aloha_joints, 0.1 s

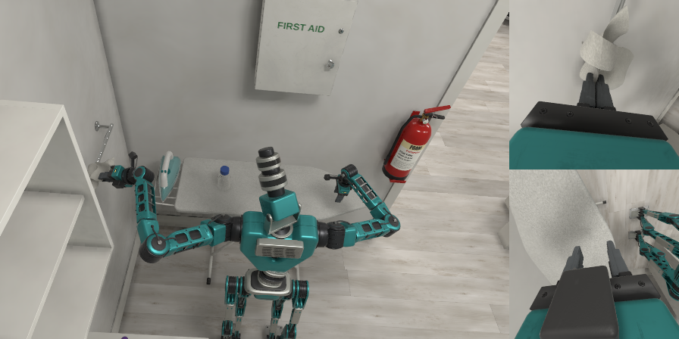R joints 53 66 -46 110 -103 99 -54, 424 -341 1027, 9 0 -100, -100 0 -9, 47. L joints 61 135 -50 112 -123 69 -6, 203 719 1315, 23 88 -42, 14 -46 -88, 7. Torso joints 271. Camera -798 196 2576, 66 -5 -75, 2 -100 9
[1.057, 2.358, -0.864, 1.956, -2.142, 1.198, -0.106, 0.07, 0.921, 1.160, -0.798, 1.927, -1.802, 1.735, -0.935, 0.50, 0.271]

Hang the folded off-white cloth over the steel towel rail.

[1.073, 2.363, -0.914, 2.006, -2.177, 1.194, -0.054, 0.05, 0.921, 1.160, -0.798, 1.927, -1.802, 1.734, -0.935, 0.50, 0.271]
